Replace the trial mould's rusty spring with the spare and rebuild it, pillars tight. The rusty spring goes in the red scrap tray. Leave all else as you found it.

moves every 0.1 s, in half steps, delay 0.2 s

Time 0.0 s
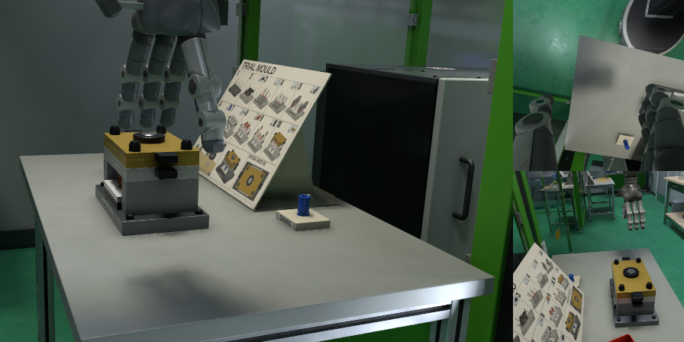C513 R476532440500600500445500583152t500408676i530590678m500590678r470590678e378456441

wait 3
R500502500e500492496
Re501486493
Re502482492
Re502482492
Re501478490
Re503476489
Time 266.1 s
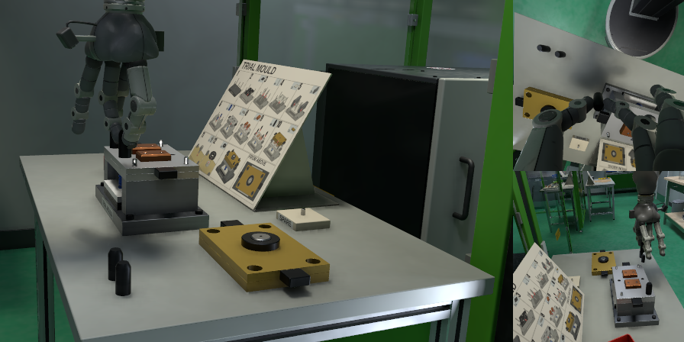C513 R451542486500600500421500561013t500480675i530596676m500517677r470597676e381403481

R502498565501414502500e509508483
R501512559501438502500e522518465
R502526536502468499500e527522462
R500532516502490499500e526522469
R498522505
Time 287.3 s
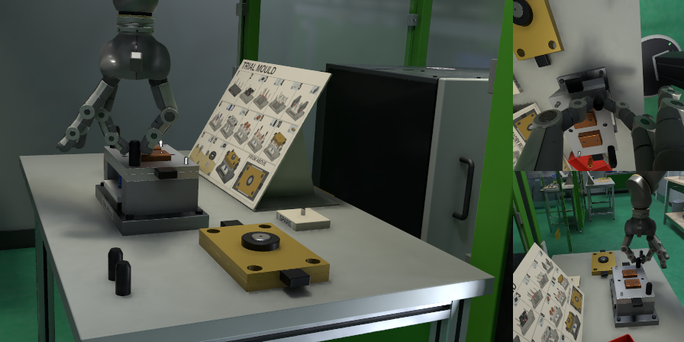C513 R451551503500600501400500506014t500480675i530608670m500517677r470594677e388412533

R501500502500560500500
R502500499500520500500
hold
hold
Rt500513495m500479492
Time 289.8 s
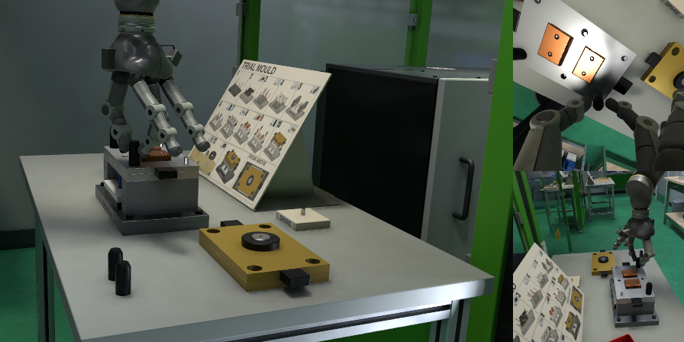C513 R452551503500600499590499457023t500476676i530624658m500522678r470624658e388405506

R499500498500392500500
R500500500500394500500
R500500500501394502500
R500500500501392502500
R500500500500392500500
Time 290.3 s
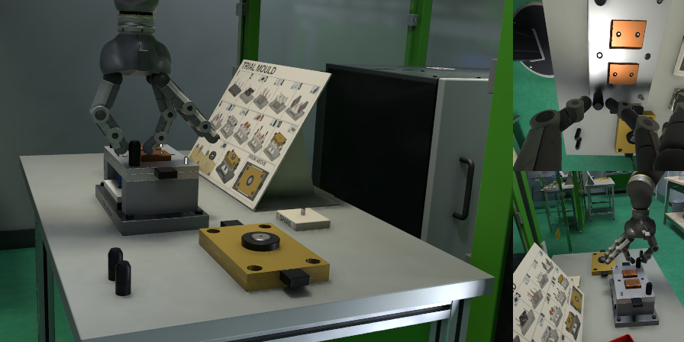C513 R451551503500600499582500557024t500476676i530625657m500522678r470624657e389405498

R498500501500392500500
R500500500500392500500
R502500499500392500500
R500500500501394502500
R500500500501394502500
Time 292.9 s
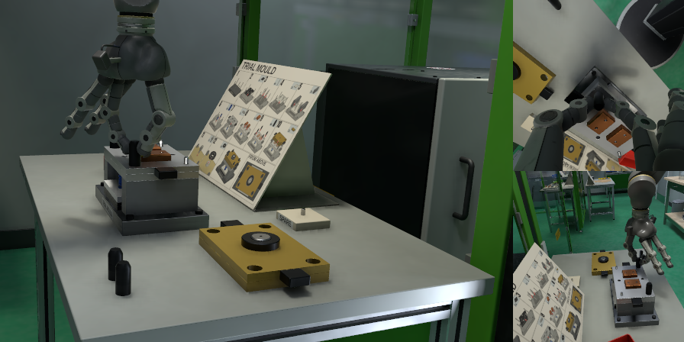C513 R451551503500600500429500570013t500482675i530615665m500517677r470614665e390407482

R500498500500610500500i500492505r500492505
R500498500500610500500i500492505r500492505
R500498500498612501500i500492505r500492505
R501498502498612501500i500492505r500492505
R501498502499612498500i500493504r500494503
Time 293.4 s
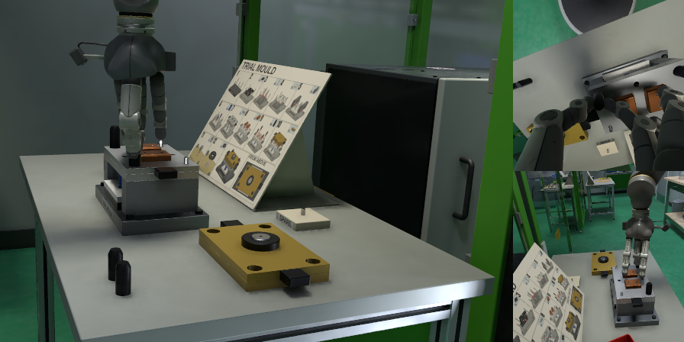C513 R451551503500600500528500596012t500481675i530602673m500517677r470602673e389406491

R501498502499610498500
R501498502500612500500
R501498502500612500500i500499500m500456474r500498501
R501498502500610500500
R501498502500610500500
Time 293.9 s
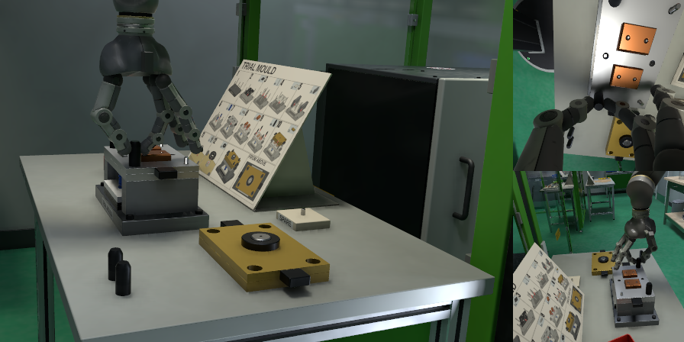C513 R451551503500600500598500520012t500481675i530597676m500517677r470597676e389405500

R501498502500612500500i500498501r500498500
R501498502500612500500
R503498501500612500500
R503498501500612500500
R503498501500612500500
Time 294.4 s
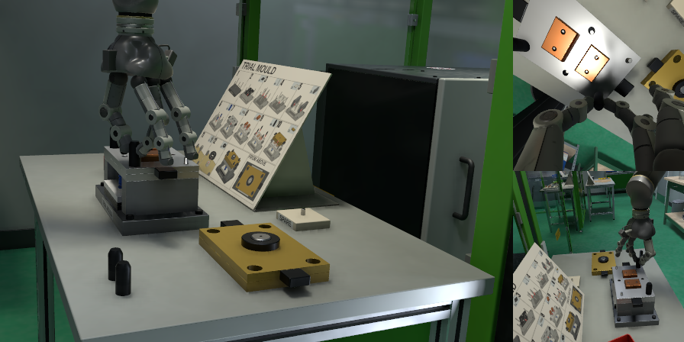C513 R451551503500600500571500430012t500481675i530595677m500517677r470594676e388406509

R503498501500610500500
R502498499500610500500
R502498499500612500500e500508532
R502498499500612500500
R502498499500612500500
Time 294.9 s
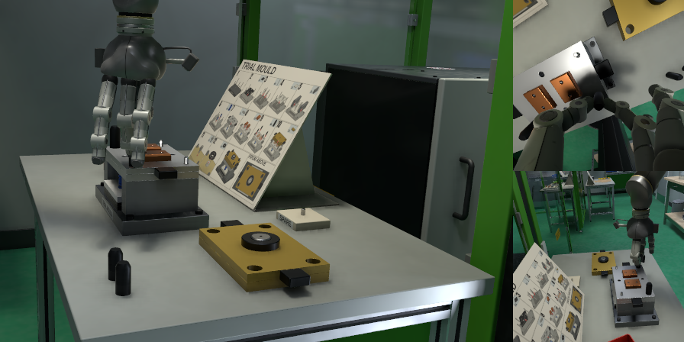C513 R451551503500600500471500404012t500481675i530595677m500517677r470594676e388407518

R502498499500612500500
R502498499500612500500
R502498499500612500500
R500498500500612500500e500518546
R500498500500608500500
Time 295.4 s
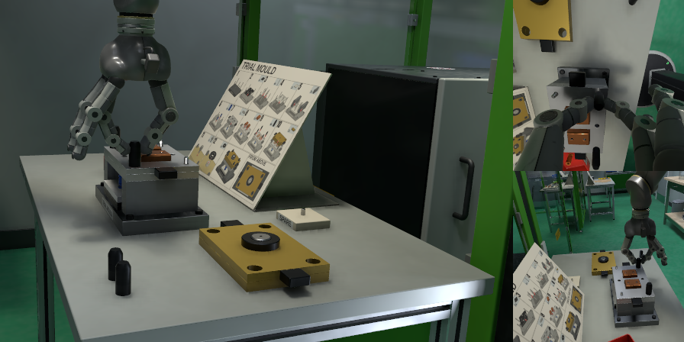C513 R451551503500600500402500481012t500482675i530595677m500517677r470594676e388412531

R500498500500586500500
R500498500500558500500
R500498500500532500500
hold
R499498498
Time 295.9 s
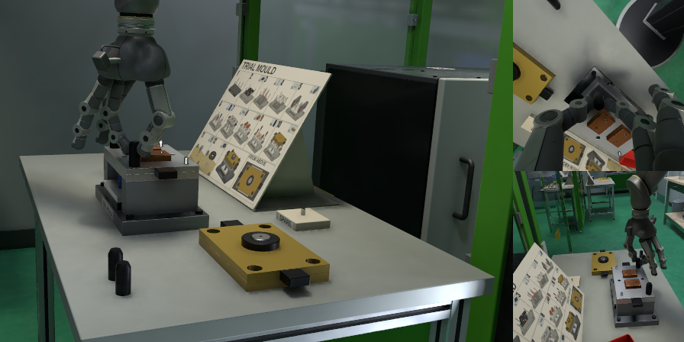C513 R451551503500600500412500548013t500481675i530595677m500517677r470594676e388416540

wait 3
Rt500517493m500474488
Rt500502499m500497499
Rt500499500m500501500
Rt500498500m500502500
Rt500497500m500502500
R500498500
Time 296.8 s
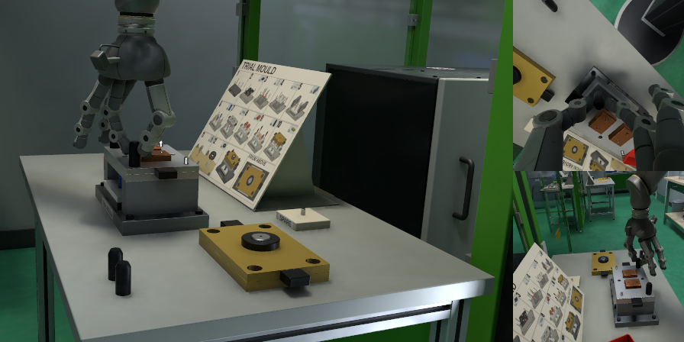C513 R451551503500600500412500548018t500479675i530595677m500520678r470594676e388416540

R500482500t500498500i500502499m500501500r500502499e488498507
R499464498500498500500e477496513
R499456487500490500500e478486498
R503460473500474500500t500499500i500514493m500501500r500513494
R504480459500444500500t500498500i500517490r500520489
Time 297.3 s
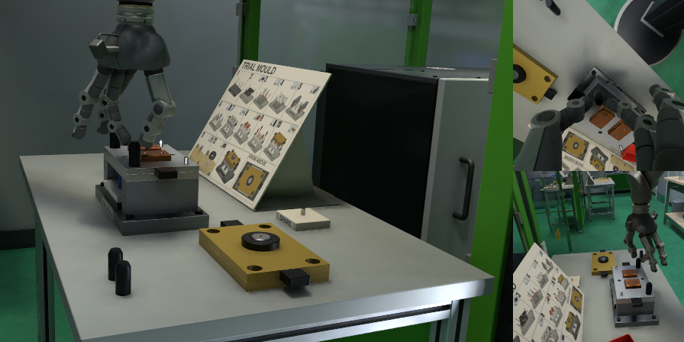C513 R451544502500600500411500545022t500477675i530596676m500522678r470596675e384414541

R504498450500414500500i500516490m500501500
R503510448500400500500i500512491m500501500r500515489
R504516450500398500500i500512490r500511491
R504520454500400500500i500510492
R505522456500400500500r500505496
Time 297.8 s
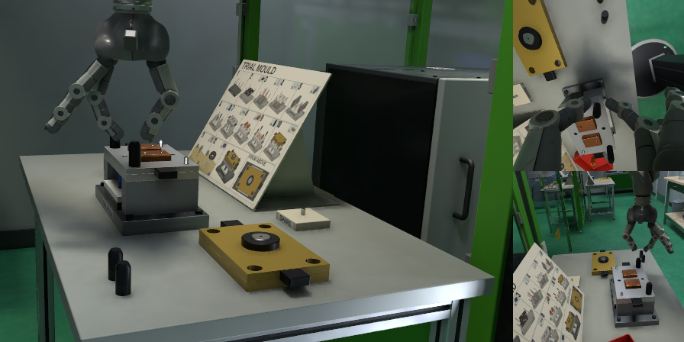C513 R452544489500600501405500469025t500475676i530618662m500523678r470620661e388409525

R505522456500398500500
R502522455499398498500
R502524455499400498500
R501524456500400500500
R503524457500400500500
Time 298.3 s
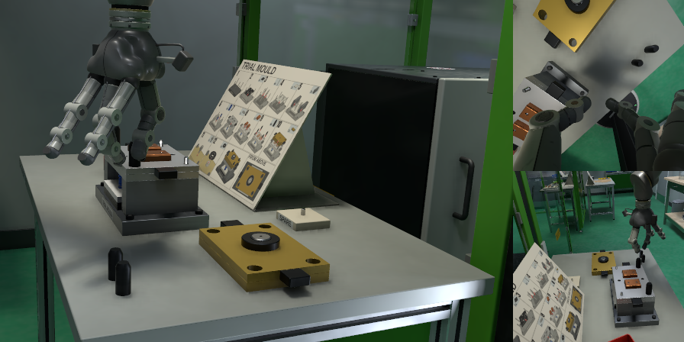C513 R454551475500600500483500402025t500475676i530625657m500523678r470625657e394409509

R505524456502400499500
R502524455502400499500
R502524455500398500500
R502524455500394500500
R504526454500394500500
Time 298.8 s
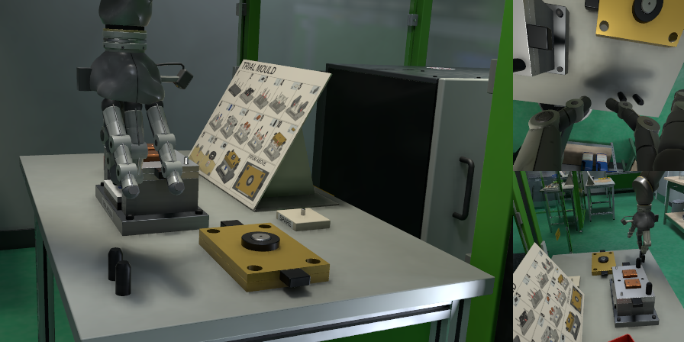C513 R455558463499600500573500432025t500475676i530625657m500523678r470625657e399412493

R503526452500394500500
R503526452502394499500
R503524452502396499500e497518424
R503522460499416498500
R501516470499444498500
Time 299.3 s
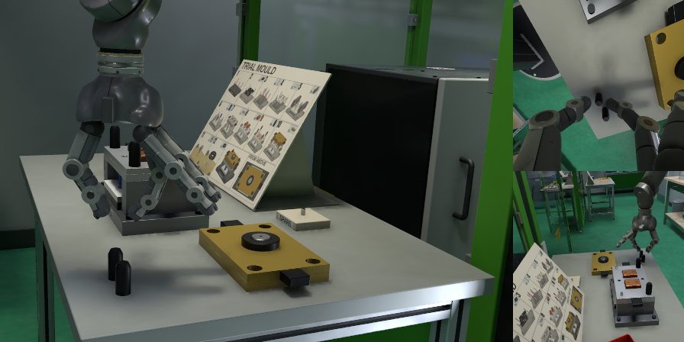C513 R456565450500600500597500525025t500475676i530625657m500523678r470625657e400417474

R500510484500472500500
R502502495500492500500
hold
hold
R500500500500500500500
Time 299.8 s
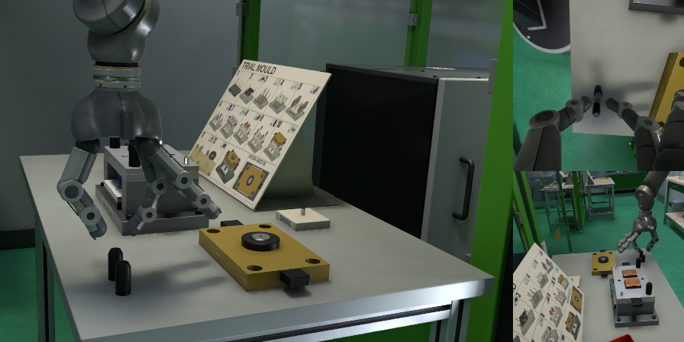C513 R456567447500600500590500543025t500475676i530625657m500523678r470625657e400419468

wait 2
R498500501
hold
R500512500
R500528500
R498536501
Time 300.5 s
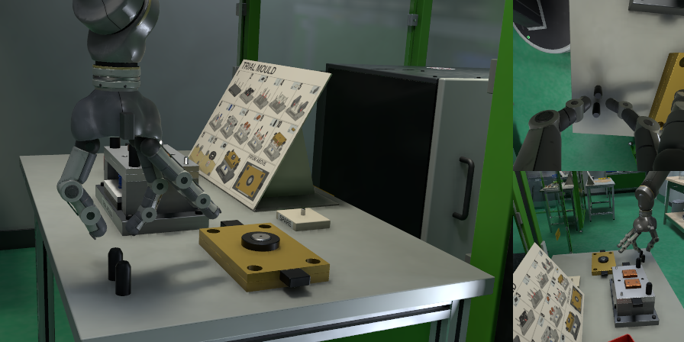C513 R456567447500600500590500543025t500475676i530625657m500523678r470625657e401420468

R499536498
R499530498
R500524500
R500514500
hold
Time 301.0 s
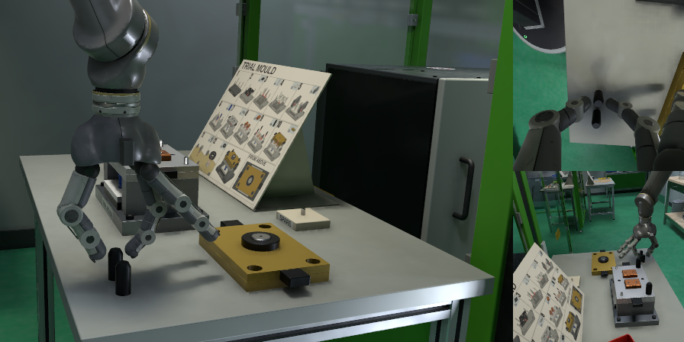C513 R456576447500600500590500543025t500475676i530625657m500523678r470625657e405425466

hold
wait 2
Rt500504500m500495500
hold
Rt500504500m500495500
Rt500504500m500495500
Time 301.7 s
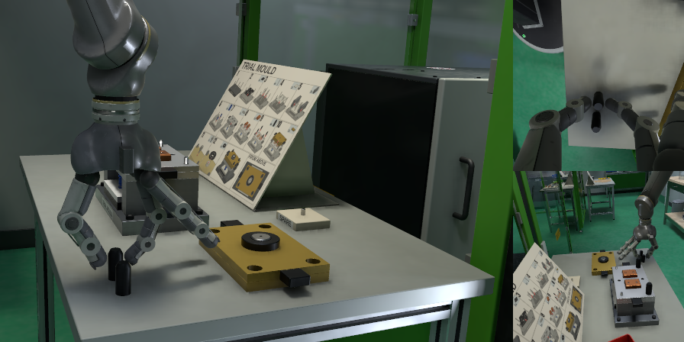C513 R456577447500600500590500543019t500478676i530625657m500519678r470625657e406425466

Rt500502499m500495498
R500498500500498500500t500509497i500497503m500485494r500497503
R500486500t500515493i500493506m500475488r500493506
R499468503t500518492i500492506m500473487r500492507
R500444504t500518492i500492506m500473487r500492506
R500426509500494500500t500517493i500492506r500492506
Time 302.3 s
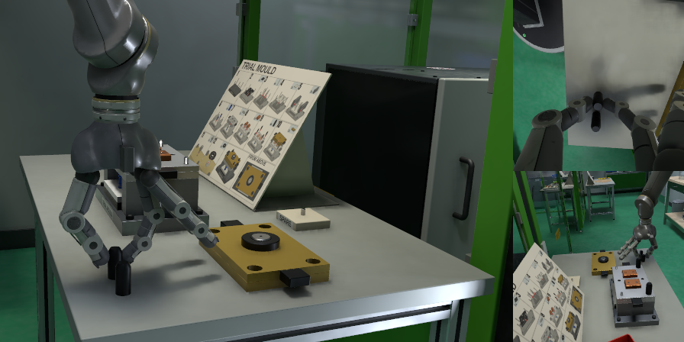C513 R456574447500600500590500544014t500480675i530618662m500517677r470619662e404423466

R504414520500472500500i500492505r500492506
R509412536500448500500i500492505r500492505
R514418554500422500500i500492505r500493504
R517430568501404502500i500492505r500496502
R520446581499398503500i500492505r500494503
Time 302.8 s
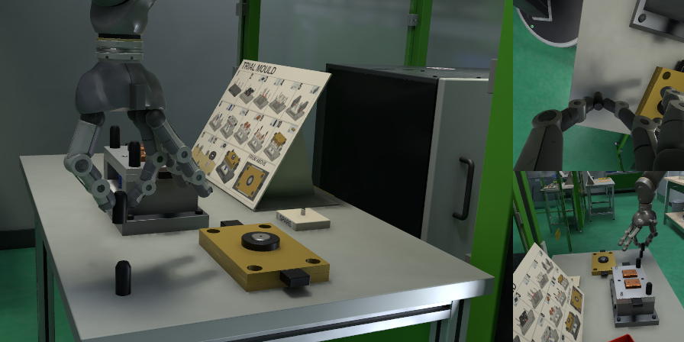C513 R458552455501600500567499575013t500480675i530607670m500517677r470606671e391411472

R523460590501398502500i500493503r500493504
R524474597501398502500
R524484597500398500500i500497501r500495502
R525490598500398500500i500497501
R525492598500398500500
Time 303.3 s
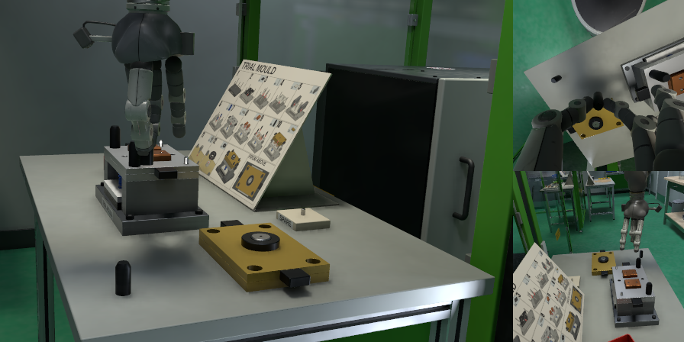C513 R463542476500600500484500599013t500480675i530597675m500517677r470599675e389408476

R525492598503400501500r500497501
R524496597503406501500
R522504589502424499500
R518514577502446499500
R513524548502472499500
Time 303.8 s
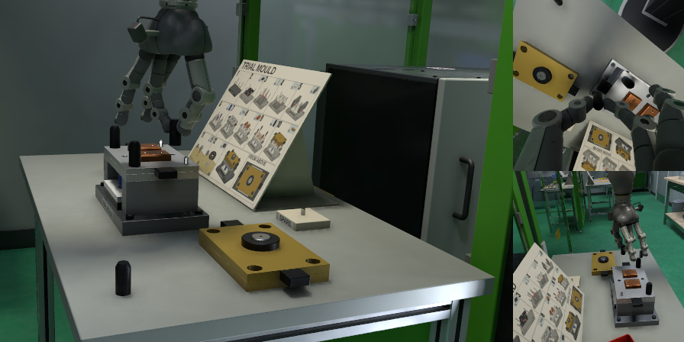C513 R470541506500600500408500540013t500480675i530595676m500517677r470595676e396412478

R505528518
R501518502
R498504501499500498500
hold
hold
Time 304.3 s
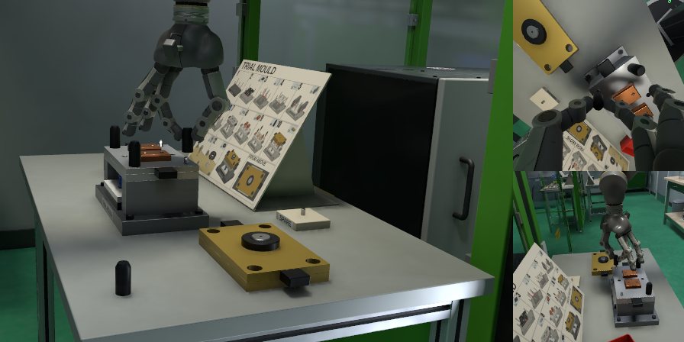C513 R472546512500600501404500528013t500480675i530595676m500517677r470594676e401416480

R501500497
hold
hold
hold
R500508500
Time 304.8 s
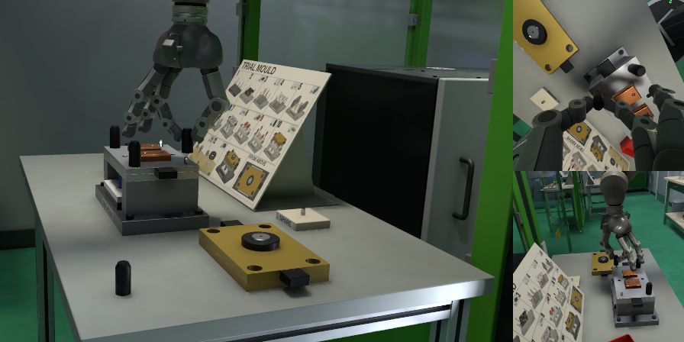C513 R472546512500600500404500528013t500480675i530595676m500517677r470594676e401416480

R498518501
R498520501
R500516500500502500500
R500510500500514500500e507506496
R500502500500534500500
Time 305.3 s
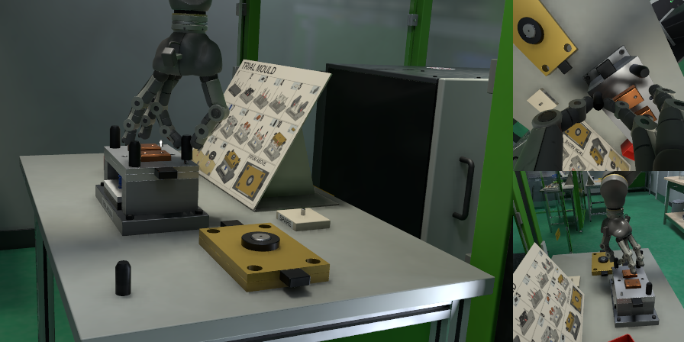C513 R472550512500600500405500530013t500480675i530595676m500517677r470594676e403417480

R500502500500566500500
R500502500500594500500
R500502500500606500500
R500502500500606500500
R500502500500606500500
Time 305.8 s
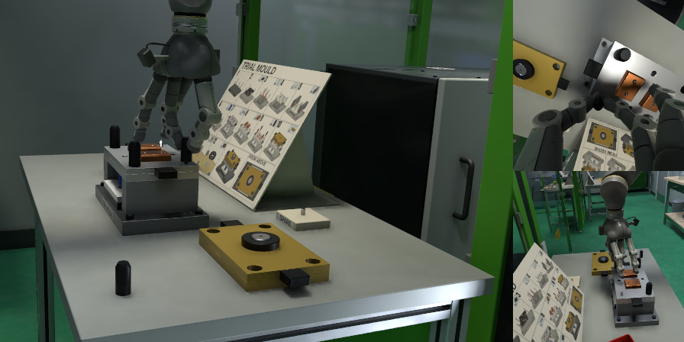C513 R472550512500600500444500583013t500480675i530595676m500517677r470594676e402416485

R500502500500608500500
R500502500500608500500
R500502500500608500500
R498502501498610501500
R498502501498612501500
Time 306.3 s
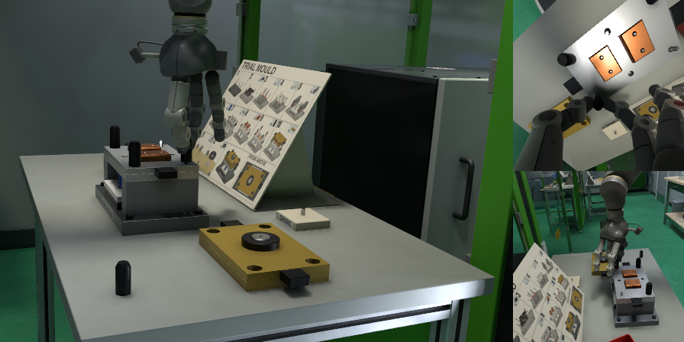C513 R472550512500600501543499591013t500480675i530595676m500517677r470594676e401414494

R498502501500612500500
R498502501500612500500
R498502501500610500500
R498502501500610500500
R498502501500612500500
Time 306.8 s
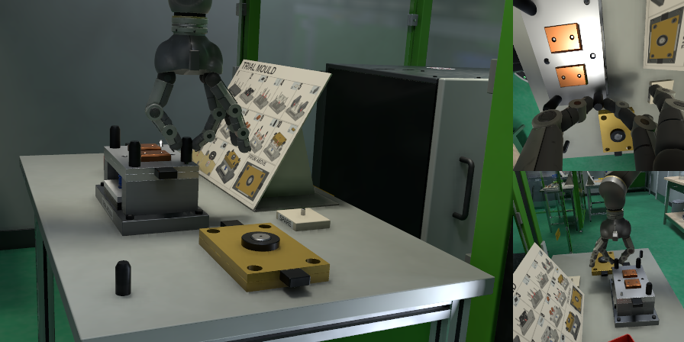C513 R472550512501600500600499494013t500480675i530595676m500517677r470594676e400413505

R498502501500612500500
R499502503500612500500
R499502503501612502500e500508532
R499502503501610502500
R501502502500610500500
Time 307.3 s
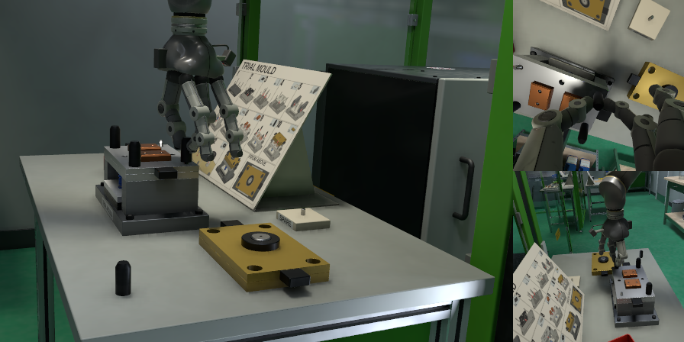C513 R472550512500600500542500409013t500480675i530595676m500517677r470594676e399414515

R499502503498612501500
R501502502500610500500
R501502502500576500500
R501500502500530500500
hold
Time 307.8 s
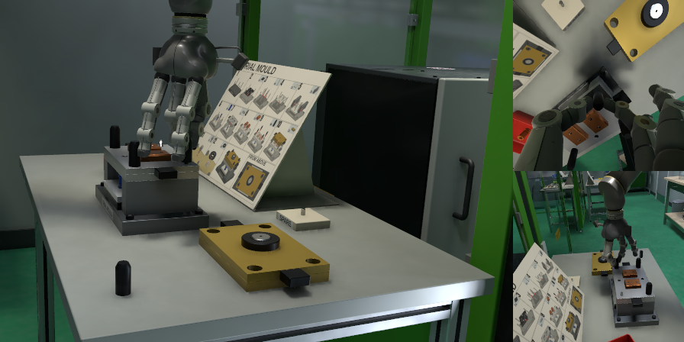C513 R472550512500600500458500409013t500480675i530595676m500517677r470594676e398416525

hold
R501502502t500511496m500482493
R501502502500496500500t500503499m500495499
R501502502500482500500t500499500m500501500
R500502500500464500500t500497500m500502500
R500502500500432500500
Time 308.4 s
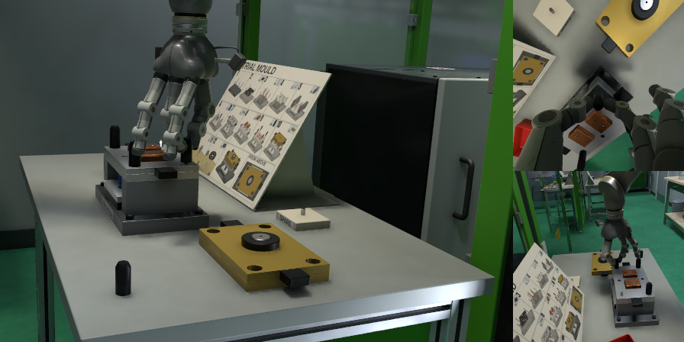C513 R472550512500600500458500409015t500480675i530595676m500518678r470594676e398416525

R500502500500402500500
R500498500500390500500t500500499
R500498500501390502500t500501500
R500500500501390502500m500499499
R500500500502388499500
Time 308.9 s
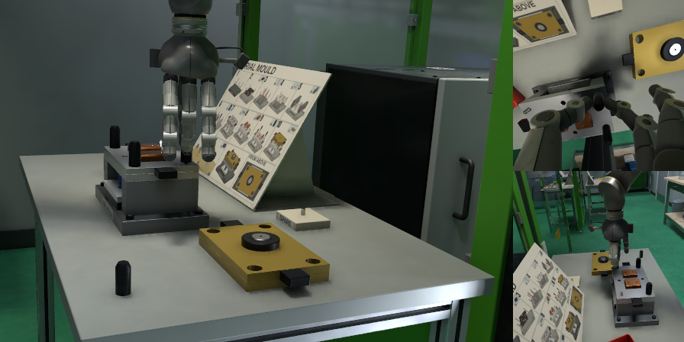C513 R472550512500600499536499407020t500477675i530595676m500520678r470594676e399414516

R500498500502388499500
R500498500500390500500
R500500500500390500500m500499500e506500458
R500500500500390500500
R499500498500390500500
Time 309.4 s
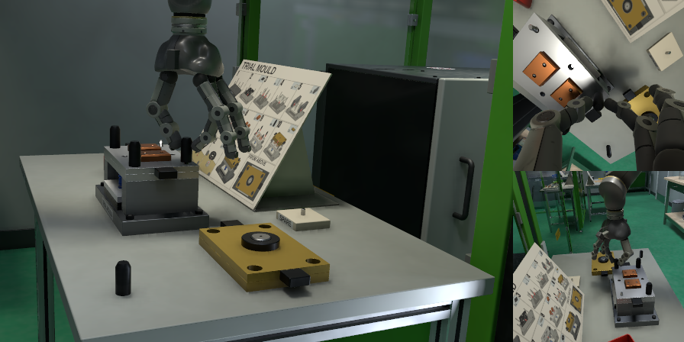C513 R472550512501600500600499499019t500478675i530595676m500520677r470594676e400413505

R499500498498390501500
R500500500498390501500
R500500500501390502500t500501499
R500500500501390502500
R500500500500390500500t500502499
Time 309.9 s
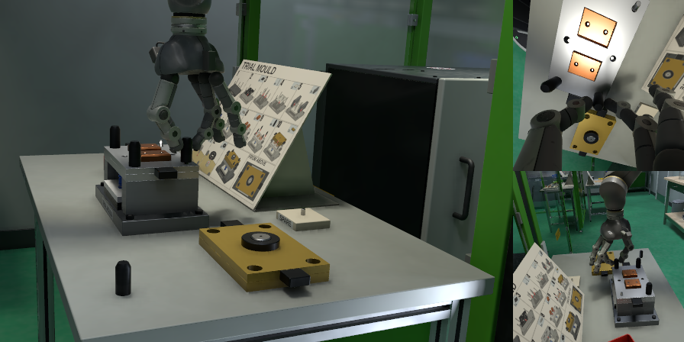C513 R472550512500600500558500581019t500478675i530595676m500519677r470594676e401414495

R500500500500390500500
R500500500500390500500
R502500499500392500500
R500500500500394500500
R500500500500396500500
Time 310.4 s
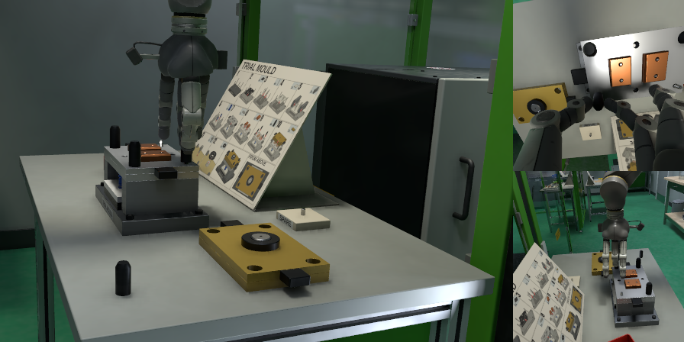C513 R472550512500600500448500585018t500478674i530595676m500520677r470594676e402416486

R500500500500396500500t500501500
R500500500500394500500
R500500500500396500500e505516460
R500500500500428500500
R501500497500470500500
